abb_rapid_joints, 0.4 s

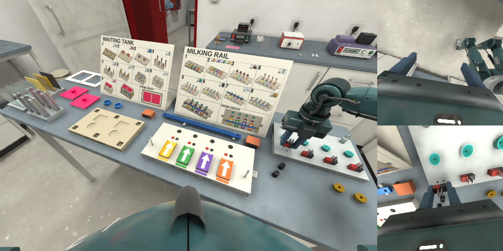R joints 95 69 -106 105 -91 79 57, 429 -357 61, 0 0 -100, -37 -93 0, 31. L joints 94 115 -72 127 -78 108 2, 217 471 206, 0 0 -100, -19 -98 0, 110. Torso joints 404. Base. Head 0 45. Camera 110 0 473, 70 0 -71, 0 -100 0
T_ROB_R: MoveAbsJ [95.4,69.4,-105.7,105.0,-90.6,79.2,57.0], vmax, fine, tool0;
T_ROB_R: g_MoveTo 30.9;
T_ROB_L: MoveAbsJ [94.0,114.7,-72.2,126.7,-78.3,108.3,2.5], vmax, fine, tool0;
T_ROB_L: g_MoveTo 110.0;
Set_torso [403.6];
Set_base [0.0,0.0,0.0];
Set_head [-0.1,45.3];

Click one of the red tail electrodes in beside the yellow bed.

T_ROB_R: MoveAbsJ [96.9,67.9,-104.1,106.0,-89.4,81.8,59.4], vmax, fine, tool0;
T_ROB_R: g_MoveTo 21.1;
T_ROB_L: MoveAbsJ [94.0,114.7,-72.3,126.6,-78.3,108.3,2.5], vmax, fine, tool0;
